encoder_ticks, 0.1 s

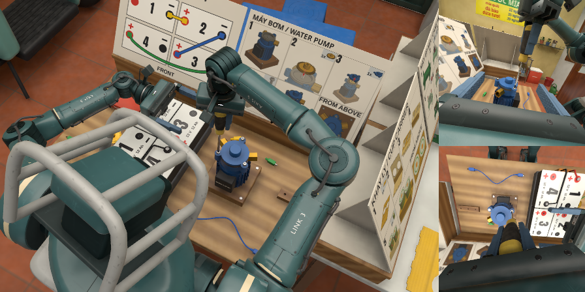R joints 114 10 -97 84 -66 90 55, 438 19 311, -1 0 -100, -31 95 0, 29. L joints 39 50 -43 92 -32 63 -86, 466 128 244, 0 -100 0, -100 0 0, 110. Torso joints 353. Base. Camera -98 -231 1163, 48 22 -85, 47 -88 3
3343,2157,944,3001,1298,3074,2671,29,2487,2621,1560,3093,1686,2760,1072,110,353,0,0,2048

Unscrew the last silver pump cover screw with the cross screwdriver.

3324,2161,960,3006,1277,3083,2509,0,2488,2620,1560,3092,1686,2761,1073,110,353,0,0,2048
